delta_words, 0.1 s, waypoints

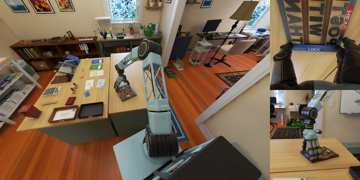R -160 807 811, -1 100 -1, -87 -2 -50, 146, tips 0 -87 177, 30 96 176, 0 82 180, -30 94 176. Camera 846, 0 74 68, 100 0 0

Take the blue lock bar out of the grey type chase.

R right 2 up 3 tipaway 0 close 15t500516504i500498501m500478504r500500500
